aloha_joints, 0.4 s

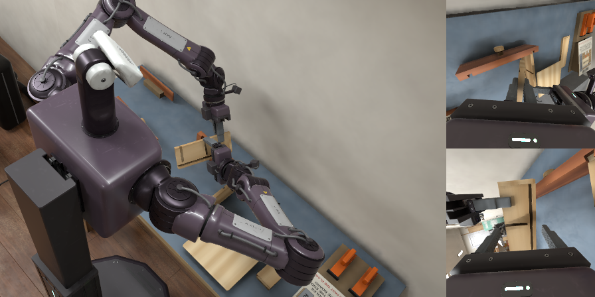R joints 79 69 -111 126 -10 2 -26, 418 -44 177, 29 81 -50, -18 -47 -87, 89. L joints 110 20 -128 91 -31 35 -27, 491 -21 181, -17 -47 -86, -29 -81 50, 11. Torso joints 819. Base. Camera -322 -585 1367, 52 35 -78, 68 -72 13
[1.925, 0.346, -2.226, 1.588, -0.542, 0.619, -0.465, 0.10, 1.370, 1.196, -1.931, 2.203, -0.172, 0.043, -0.462, 0.81, 0.819, 0.000, 0.000, 0.000]

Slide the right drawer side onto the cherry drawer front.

[1.985, 0.334, -2.228, 1.653, -0.698, 0.532, -0.379, 0.00, 1.394, 1.290, -1.921, 2.244, -0.216, 0.093, -0.473, 0.81, 0.819, 0.000, 0.000, 0.000]
